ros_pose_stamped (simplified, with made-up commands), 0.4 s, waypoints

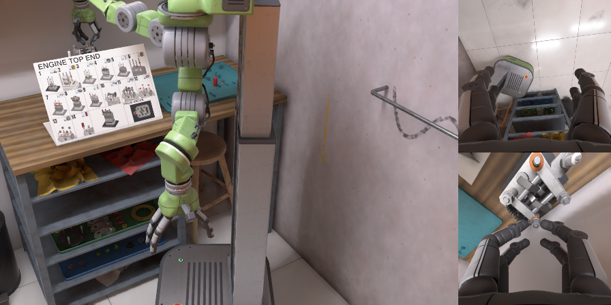R 525 -610 1031, -3 -17 -99, 99 -16 0, 19, tips 19 -18 147, 18 17 146, -18 17 146, -18 -17 147. L 96 468 924, 0 0 -100, 93 37 0, 126, tips 18 74 147, 18 -74 147, -18 -74 147, -18 74 147. Base. Camera 22 1412 1782, -4 -84 -54, -100 3 2
right_pose: {position: {x: 0.5253, y: -0.6102, z: 1.0306}, orientation: {x: 0.758, y: 0.647, z: -0.065, w: 0.057}}
right_gripper: {position: 0.0191}
right_thumb: {thumb_x: 0.0190, thumb_y: -0.0177, thumb_z: 0.1467}
right_index: {index_x: 0.0184, index_y: 0.0174, index_z: 0.1463}
right_middle: {middle_x: -0.0184, middle_y: 0.0172, middle_z: 0.1464}
right_ring: {ring_x: -0.0184, ring_y: -0.0171, ring_z: 0.1467}
left_pose: {position: {x: 0.0962, y: 0.4678, z: 0.9244}, orientation: {x: 0.560, y: 0.828, z: 0.000, w: 0.001}}
left_gripper: {position: 0.1261}
left_thumb: {thumb_x: 0.0184, thumb_y: 0.0740, thumb_z: 0.1466}
left_index: {index_x: 0.0184, index_y: -0.0741, index_z: 0.1465}
left_middle: {middle_x: -0.0184, middle_y: -0.0741, middle_z: 0.1465}
left_ring: {ring_x: -0.0184, ring_y: 0.0741, ring_z: 0.1465}
base: {forward: 0.0000, left: 0.0000, turn_left: 0.000}

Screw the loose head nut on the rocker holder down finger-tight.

right_pose: {position: {x: 0.5374, y: -0.6065, z: 1.0306}, orientation: {x: 0.419, y: 0.904, z: -0.036, w: 0.078}}
right_gripper: {position: 0.0189}
right_thumb: {thumb_x: 0.0190, thumb_y: -0.0176, thumb_z: 0.1467}
right_index: {index_x: 0.0184, index_y: 0.0167, index_z: 0.1462}
right_middle: {middle_x: -0.0184, middle_y: 0.0168, middle_z: 0.1465}
right_ring: {ring_x: -0.0184, ring_y: -0.0168, ring_z: 0.1463}
left_pose: {position: {x: 0.0958, y: 0.4677, z: 0.9245}, orientation: {x: 0.560, y: 0.828, z: 0.000, w: 0.001}}
base: {forward: 0.0000, left: -0.0002, turn_left: 0.000}
